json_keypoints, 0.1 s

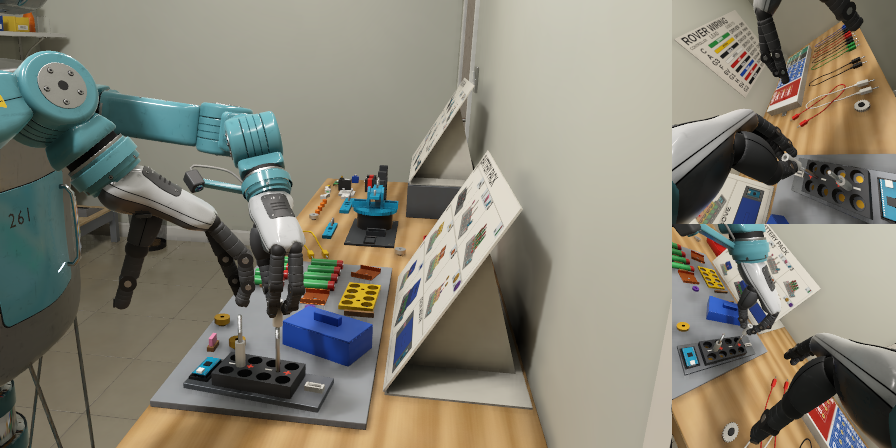R 437 -265 196, 0 0 -100, 97 25 0, 96, tips 15 -12 123, 21 106 124, 4 106 125. L 515 -137 132, 1 -7 -100, -53 85 -7, 4, tips 15 -36 124, 24 -54 125, 6 -56 125. Camera 611 -827 442, -3 96 -28, 100 4 2
{"right": {"points": [436.8, -265.3, 316.2, 381.0, -279.6, 196.0, 493.3, -250.7, 196.4], "thumb": [15.0, -12.0, 123.1], "index": [21.2, 105.7, 124.2], "middle": [4.1, 106.3, 125.3]}, "left": {"points": [514.1, -128.4, 251.8, 509.2, -126.8, 131.3, 521.6, -146.8, 132.9], "thumb": [14.7, -36.4, 123.7], "index": [24.3, -54.1, 125.4], "middle": [5.8, -55.9, 124.9]}}

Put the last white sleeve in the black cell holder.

{"right": {"points": [436.7, -265.3, 316.4, 381.0, -279.6, 196.2, 493.3, -250.7, 196.6]}, "left": {"points": [514.1, -128.5, 246.9, 510.2, -128.4, 126.5, 520.7, -145.4, 127.8], "thumb": [15.7, -43.4, 121.7], "index": [23.2, -49.6, 123.6], "middle": [6.5, -52.9, 124.0]}}
